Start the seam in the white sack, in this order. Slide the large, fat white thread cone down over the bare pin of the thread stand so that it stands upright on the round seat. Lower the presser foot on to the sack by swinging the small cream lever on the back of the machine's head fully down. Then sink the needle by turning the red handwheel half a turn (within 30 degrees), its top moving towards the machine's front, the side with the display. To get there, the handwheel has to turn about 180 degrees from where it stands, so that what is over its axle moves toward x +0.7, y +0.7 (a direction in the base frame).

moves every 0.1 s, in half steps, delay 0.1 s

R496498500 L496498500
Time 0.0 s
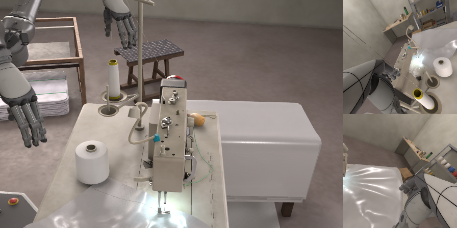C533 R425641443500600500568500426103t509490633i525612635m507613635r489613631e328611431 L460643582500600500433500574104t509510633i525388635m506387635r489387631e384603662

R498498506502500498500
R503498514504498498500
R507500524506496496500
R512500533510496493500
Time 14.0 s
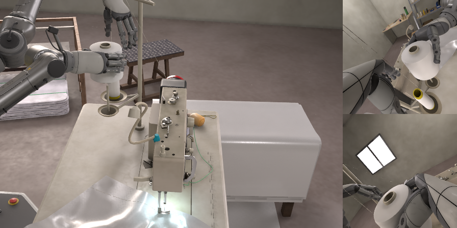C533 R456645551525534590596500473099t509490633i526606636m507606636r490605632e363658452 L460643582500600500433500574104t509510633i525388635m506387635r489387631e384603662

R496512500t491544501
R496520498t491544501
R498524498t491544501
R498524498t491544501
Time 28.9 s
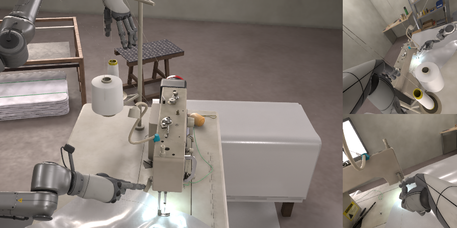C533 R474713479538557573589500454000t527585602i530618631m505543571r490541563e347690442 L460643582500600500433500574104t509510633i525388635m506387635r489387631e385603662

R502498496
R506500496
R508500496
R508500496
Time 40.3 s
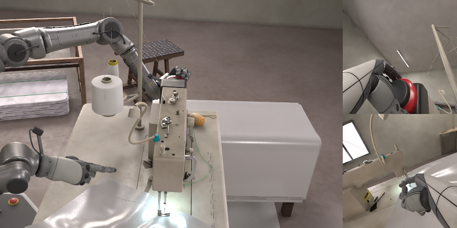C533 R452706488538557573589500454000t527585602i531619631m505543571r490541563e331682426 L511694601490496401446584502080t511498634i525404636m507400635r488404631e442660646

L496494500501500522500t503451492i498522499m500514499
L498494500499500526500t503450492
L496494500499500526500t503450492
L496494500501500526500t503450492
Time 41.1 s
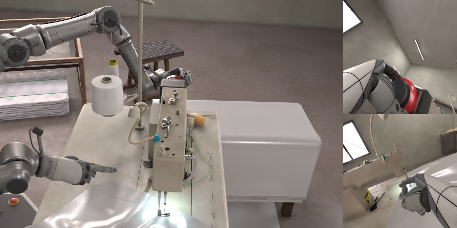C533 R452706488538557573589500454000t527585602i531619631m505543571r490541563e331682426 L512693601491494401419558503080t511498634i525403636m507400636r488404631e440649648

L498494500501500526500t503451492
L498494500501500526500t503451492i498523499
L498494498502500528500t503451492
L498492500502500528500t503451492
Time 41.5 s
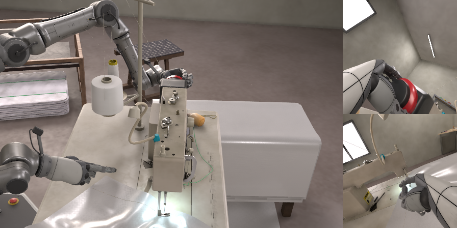C533 R452706488538557573589500454000t527585602i531619631m505543571r490541563e331682426 L512693601493494400410543504080t511498634i525403636m507400636r488404631e438643648

L498494500501500526500t503451492
L498494500501500526500t503451492
L498494500501500526500t503451492
L498494500501500526500t503451492
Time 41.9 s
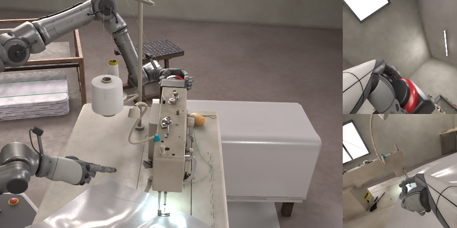C533 R452706488538557573589500454000t527585602i531619631m505543571r490541563e331682426 L512693601494493400403523504080t511498634i525403636m506400636r488404631e437637648

L498494500502500528500t502451492
L498494500502500528500t502451492
L498492500501500526500t502451492
L498492500501500526500t502451492
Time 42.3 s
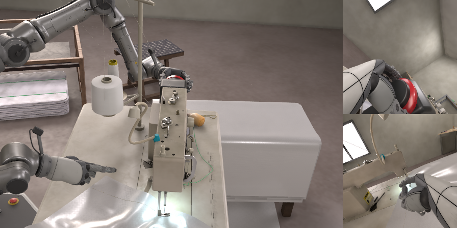C533 R452706488538557573589500454000t527585602i531619631m505543571r490541563e331682426 L512693601496493400400501504080t511498634i525403636m506400636r488404631e435631648

L498494500501500526500t502451492
L498494500501500526500t502451492
L498494500502500528500t502451492
L498494500502500528500t502452492
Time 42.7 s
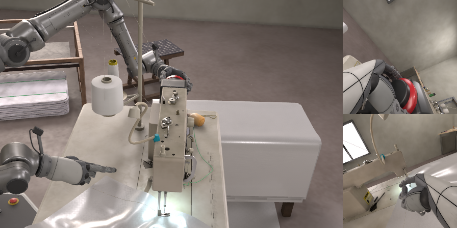C533 R452706488538557573589500454000t527585602i531619631m505543571r490541563e331682426 L513693601497493400402478504080t511498634i525403636m506400636r488403631e433626647

L498494500501500526500t502452492
L498494500501500526500t502452492
L498494500501500526500t502452492
L500494500501500526500t501452492i498525498
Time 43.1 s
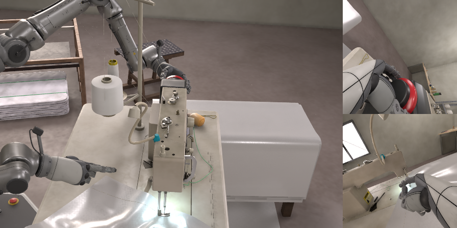C533 R452706488538557573589500454000t527585602i531619631m505543571r490541563e331682426 L513693601499493400409458504080t511497634i525403636m506399636r488403631e432622647

L500494500501500524500t501452492
L498494500501500522500t501452492
L498494500501500518500t501452492r502506500
L498494500501500514500t501452492
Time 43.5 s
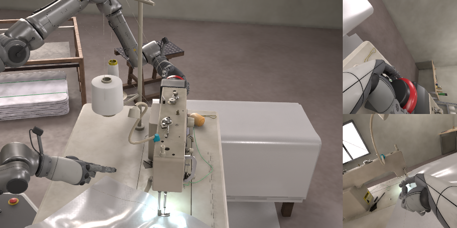C533 R452706488538557573589500454000t527585602i531619631m505543571r490541563e331682426 L513693601500494400417444503080t511497634i524403636m506399636r488403631e431619646

L498494500501500510500t501452492
L498494500500500506500t501452492
Lt501452492
Lt501452492
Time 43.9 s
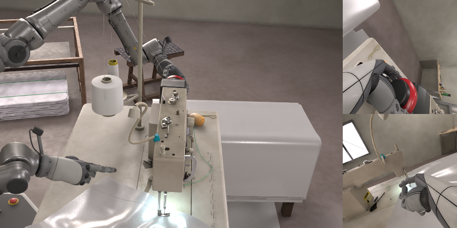C533 R452706488538557573589500454000t527585602i531619631m505543571r490541563e331682426 L514693601500495400424435503080t511497634i525403636m506399635r489403631e431618646

L498494500500500500500t501452492
Lt501452492
Lt501452492
Lt500463496i499519500m500512499r501505500
Lt499488500i500506500m500504500r500502500
Lt500501500i500499500m500499500r500499500
hold
Lt500501500r501499500
Li500499500m500499500
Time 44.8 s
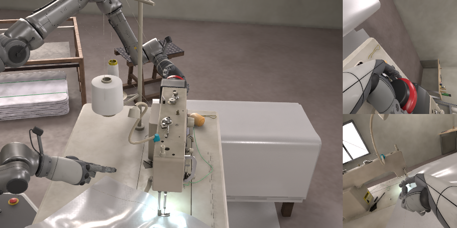C533 R452706488538557573589500454000t527585602i531619631m505543571r490541563e331682426 L514693601500495400424435503084t510499634i525401636m506397635r488401631e431618645

Lt500502500i500497500m500497500r500497500
Lt499507500i500492500m500493500r500492500
Lt499510499i500491500m500491500r500486500
hold
Li500495499r500494500
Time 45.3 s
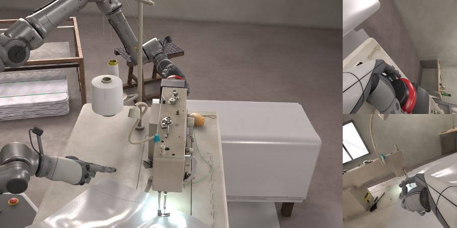C533 R452706488538557573589500454000t527585602i531619631m505543571r490541563e331682426 L514693601500495400424435503098t509506634i525392636m506390636r489392631e431618645

hold
hold
L496498498500500492500
L496496498501500484500
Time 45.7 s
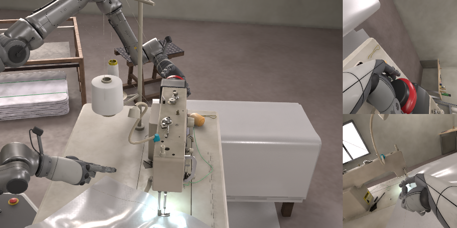C533 R452706488538557573589500454000t527585602i531619631m505543571r490541563e331682426 L514693601500495400424435503104t509510633i525388635m506387635r489386631e431618645

L496496500499500476500
L496496500498500468500
L496498500498500466500
L494496500498500466500
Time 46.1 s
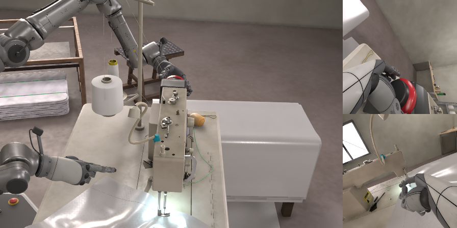C533 R452706488538557573589500454000t527585602i531619631m505543571r490541563e331682426 L514693601499494400414449503104t509510633i525388635m506387635r489386631e431620646

L494496500498500464500
L494498500498500464500
L496498500498500466500
L496498498496500466500
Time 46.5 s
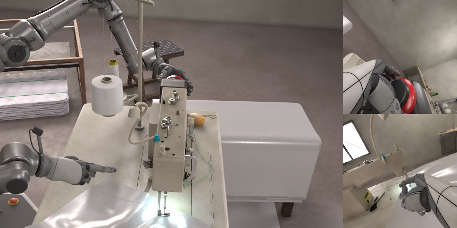C533 R452706488538557573589500454000t527585602i531619631m505543571r490541563e331682426 L513693601497494400403478504104t509510633i525388635m506387635r489386631e433625647

L496498498496500464500
L496498500498500464500
L496496502498500466500
L494496500496500466500
